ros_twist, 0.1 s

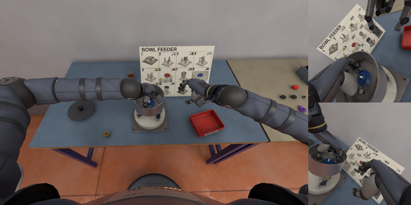R 492 -140 207, 19 27 -94, 90 33 27, 46, tips 15 16 124, 24 77 125, 7 77 125, -10 41 66, -21 39 60. L 503 26 151, 0 0 -100, -92 40 0, 43, tips 15 -17 124, 24 -76 125, 6 -76 125, -10 -40 66, -22 -39 60. Base. Head 0 55. Camera 122 0 679, 57 0 -82, 0 -100 0

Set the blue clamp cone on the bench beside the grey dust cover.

right_twist: {linear: {x: 0.000, y: 0.000, z: 0.000}, angular: {x: 0.00, y: 0.00, z: 0.00}}
right_gripper: {position: 0.046}
right_thumb: {thumb_x: 0.000, thumb_y: 0.000, thumb_z: 0.000}
right_index: {index_x: 0.000, index_y: 0.000, index_z: 0.000}
right_middle: {middle_x: 0.000, middle_y: 0.000, middle_z: 0.000}
right_ring: {ring_x: 0.000, ring_y: 0.000, ring_z: 0.000}
right_little: {little_x: 0.000, little_y: 0.000, little_z: 0.000}
left_twist: {linear: {x: 0.000, y: 0.000, z: 0.000}, angular: {x: 0.00, y: 0.00, z: 0.00}}
left_gripper: {position: 0.039}
left_thumb: {thumb_x: -0.001, thumb_y: -0.036, thumb_z: 0.000}
left_index: {index_x: 0.001, index_y: 0.048, index_z: 0.000}
left_middle: {middle_x: 0.001, middle_y: 0.036, middle_z: 0.000}
left_ring: {ring_x: 0.000, ring_y: 0.000, ring_z: 0.000}
left_little: {little_x: 0.000, little_y: 0.000, little_z: 0.000}
cmd_vel: {linear: {x: 0.000, y: 0.000}, angular: {z: 0.00}}
head: {pan: 0.00, tilt: 0.00}
